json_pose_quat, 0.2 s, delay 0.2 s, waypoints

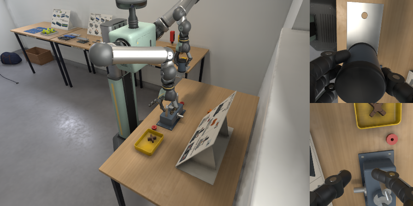R 464 -302 976, 0 0 -100, -100 4 0, 27, tips 0 -23 145, 23 102 129, 0 21 146, -23 100 132. L 373 78 1078, 0 0 -100, 100 0 0, 47, tips 0 32 145, 23 -23 147, 0 -33 147, -23 -22 147. Base. Camera 820 -1002 1625, -42 68 -60, 86 51 -3
{"right": {"position": [0.464, -0.302, 0.976], "rotation": [0.001, 0.691, -0.723, 0.002], "gripper": 0.027, "thumb": [0.000, -0.023, 0.145], "index": [0.023, 0.102, 0.129], "middle": [0.000, 0.021, 0.146], "ring": [-0.023, 0.100, 0.132]}, "left": {"position": [0.373, 0.078, 1.078], "rotation": [0.000, 0.707, 0.707, -0.001], "gripper": 0.047, "thumb": [0.000, 0.032, 0.145], "index": [0.023, -0.023, 0.147], "middle": [0.000, -0.033, 0.147], "ring": [-0.023, -0.022, 0.147]}, "base": [0.000, 0.000, 0.000]}

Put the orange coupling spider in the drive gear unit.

{"right": {"position": [0.510, -0.218, 0.997], "rotation": [0.001, 0.675, -0.737, 0.000], "thumb": [0.000, -0.022, 0.145], "index": [0.023, 0.103, 0.129], "middle": [0.000, 0.021, 0.147], "ring": [-0.023, 0.103, 0.129]}, "left": {"position": [0.372, 0.077, 1.081], "rotation": [0.001, 0.708, 0.706, -0.001], "gripper": 0.033, "thumb": [0.000, -0.003, 0.130], "index": [0.023, -0.002, 0.139], "middle": [0.000, -0.010, 0.141], "ring": [-0.023, -0.002, 0.140]}}
